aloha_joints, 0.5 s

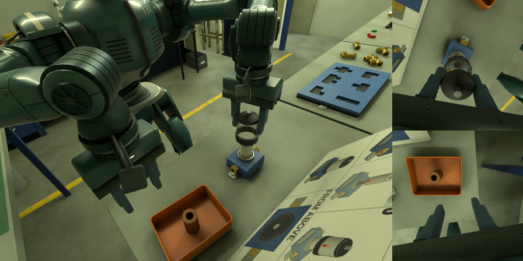R joints 96 52 -88 97 -86 96 -135, 480 -264 161, 1 0 -100, 0 -100 0, 50. L joints 95 11 -90 74 -85 92 161, 513 14 148, 0 0 -100, -99 -15 0, 51. Torso joints 398. Base. Camera 701 -312 455, -58 50 -65, 71 69 -10
[1.664, 0.200, -1.573, 1.288, -1.486, 1.611, 2.809, 0.46, 1.673, 0.909, -1.534, 1.695, -1.500, 1.677, -2.351, 0.45, 0.398, 0.000, 0.000, 0.000]

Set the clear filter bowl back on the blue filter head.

[1.636, 0.203, -1.589, 1.293, -1.506, 1.583, 2.817, 0.37, 1.673, 0.905, -1.535, 1.693, -1.501, 1.678, -2.349, 0.45, 0.398, 0.000, 0.000, 0.000]
